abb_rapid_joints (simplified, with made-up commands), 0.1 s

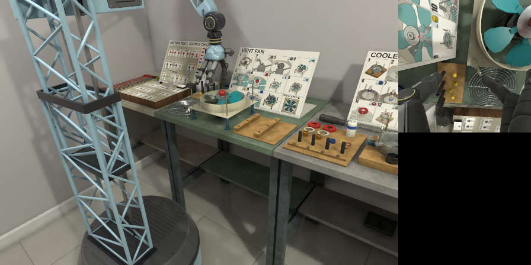R joints -18 74 -36 112 92 34 95, 585 -126 934, -1 0 -100, -100 3 1, 86, tips 0 -61 176, 30 125 157, 0 48 178, -30 125 157. Torso joints 846. Camera -541 -924 1322, 68 58 -45, 61 -79 -8
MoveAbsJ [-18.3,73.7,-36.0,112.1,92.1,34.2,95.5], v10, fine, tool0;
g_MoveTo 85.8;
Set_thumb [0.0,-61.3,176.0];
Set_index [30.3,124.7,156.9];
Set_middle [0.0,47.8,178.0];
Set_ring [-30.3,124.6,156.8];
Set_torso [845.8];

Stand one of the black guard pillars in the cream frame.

MoveAbsJ [-20.0,74.0,-35.3,109.3,89.1,34.1,96.4], v200, fine, tool0;
g_MoveTo 67.4;
Set_thumb [0.0,-52.3,176.0];
Set_index [30.3,125.0,156.6];
Set_middle [0.0,36.3,178.0];
Set_ring [-30.3,124.8,156.7];
